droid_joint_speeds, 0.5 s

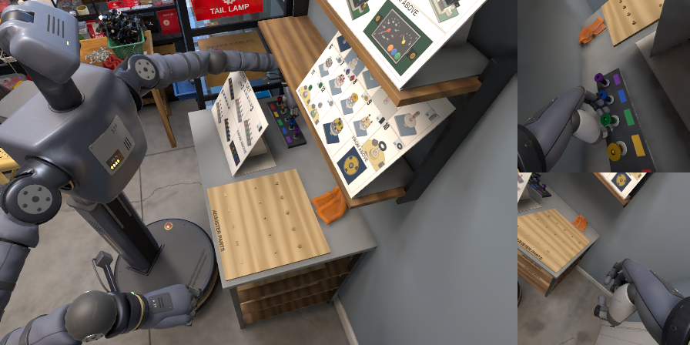R joints 36 77 -19 122 92 -74 -2, 442 -301 351, 0 0 -100, 76 65 0, 11, tips 17 28 107, 17 66 108, 6 43 74, -10 40 66, -21 39 60. L joints 39 63 -43 32 109 -69 -89, 451 650 68, -11 9 -99, -75 64 14, 22, tips 14 -28 124, 24 -65 125, 7 -66 126, -10 -43 56, -22 -42 51. Torso joints 790. Base. Camera 661 -401 1082, -19 55 -81, 95 31 -1

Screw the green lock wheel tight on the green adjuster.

[0.01, -0.01, 0.00, -0.01, 0.00, -0.01, 0.00, 0.88, 0.000, 0.000, 0.000, 0.000, 0.000, 0.000, 0.000, 0.000, 0.000, 0.000, 0.000, 0.000, 0.000, 0.000, 0.000, -0.49, 0.46, -0.12, 0.97, -0.30, 1.04, 2.18, 0.70, 0.000, 0.005, 0.000, 0.000, -0.005, 0.000, 0.000, -0.008, 0.000, 0.000, 0.004, 0.009, 0.001, 0.003, 0.008, 0.000, 0.000, 0.000, 0.000]
